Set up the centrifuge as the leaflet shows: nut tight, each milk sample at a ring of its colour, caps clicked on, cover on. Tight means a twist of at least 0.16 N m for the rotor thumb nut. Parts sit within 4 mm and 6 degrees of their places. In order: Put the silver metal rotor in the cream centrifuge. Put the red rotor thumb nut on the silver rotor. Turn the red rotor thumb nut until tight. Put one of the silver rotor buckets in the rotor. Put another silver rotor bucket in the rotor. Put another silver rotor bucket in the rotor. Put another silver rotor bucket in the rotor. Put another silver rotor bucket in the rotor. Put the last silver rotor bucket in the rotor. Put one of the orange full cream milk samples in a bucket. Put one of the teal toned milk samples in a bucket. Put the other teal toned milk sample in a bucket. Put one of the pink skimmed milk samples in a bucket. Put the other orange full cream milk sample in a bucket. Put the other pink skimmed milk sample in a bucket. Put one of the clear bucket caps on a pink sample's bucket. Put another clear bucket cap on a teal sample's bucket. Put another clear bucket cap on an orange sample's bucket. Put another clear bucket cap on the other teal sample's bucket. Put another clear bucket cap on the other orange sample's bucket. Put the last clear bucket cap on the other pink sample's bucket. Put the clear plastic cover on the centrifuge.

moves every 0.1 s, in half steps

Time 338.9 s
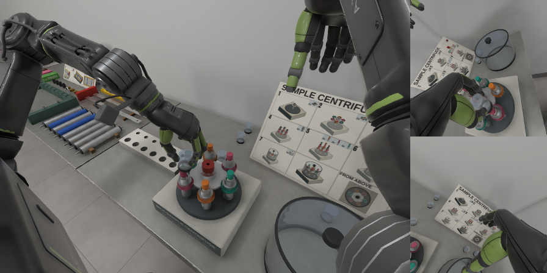C539 R543534331500600500567500574096t515488623i521606624m504606625r487607622l472604602e528530252 L486582330500600500400500509023t515471623i524435625m506433626r490457556l478458551e398526374

L496500500
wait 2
L496500500500500498500
L494502500500500494500
L492502501499500492500
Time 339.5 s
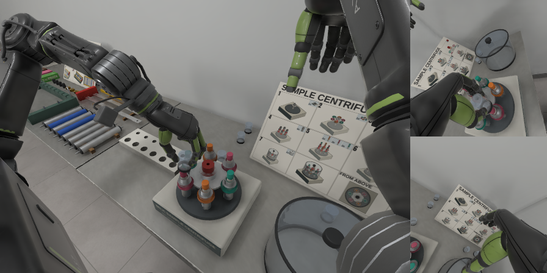C539 R543534331500600500567500574096t515488623i521606624m504606625r487607622l472604602e528530252 L486582330502600500400502509023t515471623i524435625m506433626r490457556l478458551e397527375

L492502501499500490500
L492502501501500488500
L490504501501500488500e480498501
L490504501499500490500
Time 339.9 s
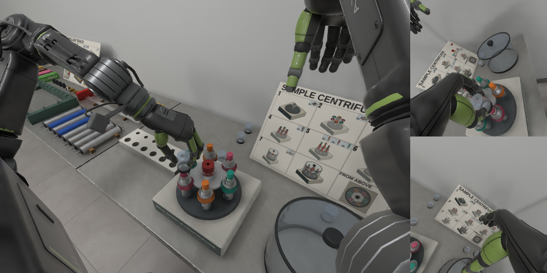C539 R543534331500600500567500574096t515488623i521606624m504606625r487607622l472604602e528531252 L485583330510600500401510509023t515471623i524435625m506433626r490457556l478458551e393527376

L492502501499500492500
L494502500500500494500
L496500500500500494500
hold
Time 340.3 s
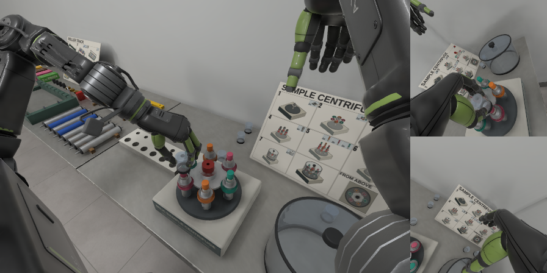C539 R543534331500600500567500574096t515488623i521606624m504606625r487607622l472604602e528531252 L484584331515599500402515509023t515471623i524435625m506433626r490457556l478458551e391527376

hold
L498498498
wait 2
L496504500
L496510500500500498500
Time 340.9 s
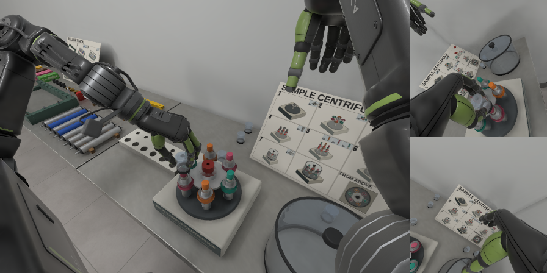C539 R543534331500600500567500574096t515488623i521606624m504606625r487607622l472604602e528531252 L484584331516599500402516509023t515471623i524435625m506433626r490457556l478458551e391527376

L496514500t503468487i497515495m499519492
L496516500
L498516498
L498514498
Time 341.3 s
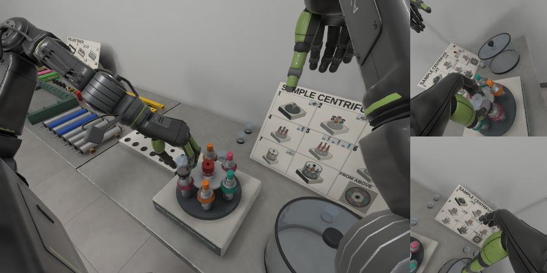C539 R543534331500600500567500574096t515488623i521606624m504606625r487607622l472604602e528531252 L484588331516599499402516509023t515471623i524435626m506433626r490457556l478458551e391529377

L498512500
L496510500
hold
L498500498
